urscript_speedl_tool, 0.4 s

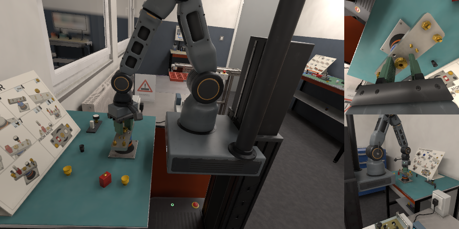R -149 377 611, 0 100 0, -61 0 -79, 34. Base. Camera 480, 4 44 90, 99 -10 0

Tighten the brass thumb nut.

speedl(in_tool([0.000, 0.000, 0.000, 0.01, 0.00, -1.01]), a=5)
rq_move(254)
set_base([0.000, 0.000, -0.002])
